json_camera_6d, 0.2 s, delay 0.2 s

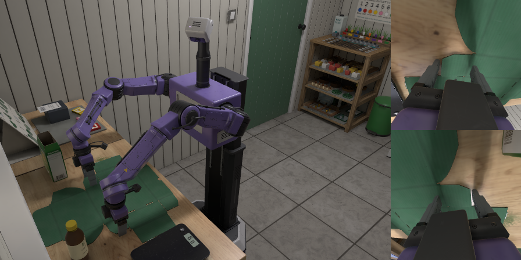R -452 208 1351, 9 92 39, -56 -27 78, 76. L -282 338 1140, -11 76 64, -55 -58 59, 76. Base. Camera 904, 1 -85 -52
{"right": {"position": [-0.452, 0.208, 1.351], "rotation": [-0.826, 0.290, -0.483, -0.556, -0.275, 0.785], "gripper": 0.076}, "left": {"position": [-0.282, 0.338, 1.140], "rotation": [-0.825, 0.291, -0.485, -0.555, -0.582, 0.595], "gripper": 0.076}, "base": [0.000, 0.000, 0.000]}

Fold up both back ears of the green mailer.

{"right": {"position": [-0.447, 0.192, 1.333], "rotation": [-0.826, 0.286, -0.485, -0.531, -0.112, 0.840], "gripper": 0.076}, "left": {"position": [-0.287, 0.315, 1.135], "rotation": [-0.824, 0.290, -0.487, -0.527, -0.707, 0.471], "gripper": 0.076}, "base": [0.000, 0.000, 0.000]}
